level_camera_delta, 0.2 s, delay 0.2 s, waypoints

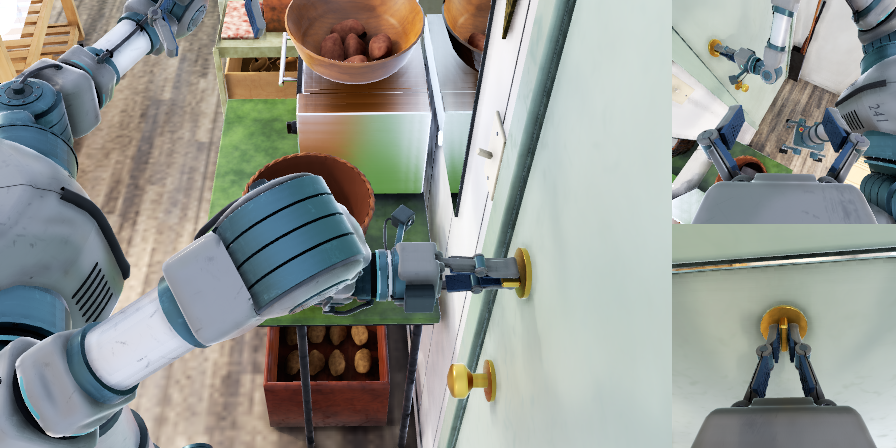R 203 666 533, 100 0 1, 0 -100 -2, 10. L -145 453 716, 33 59 -74, -91 -2 -42, 96. Camera 1876, -1 73 68, 100 1 0

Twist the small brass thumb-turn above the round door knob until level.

R499501502499500500540 L500500501500500500500
